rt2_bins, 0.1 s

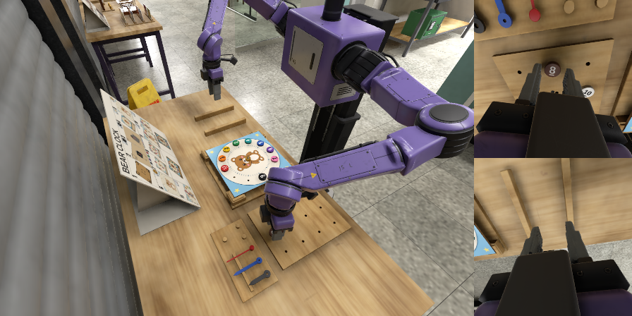R 459 -107 134, 0 0 -100, 17 -99 0, 40. L 449 489 37, 0 0 -100, -17 -99 0, 37. Base. Camera 636 738 646, -21 -65 -73, -95 32 -2

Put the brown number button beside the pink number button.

0 128 128 128 128 128 128 146 128 128 126 128 128 128 153 128 128 128
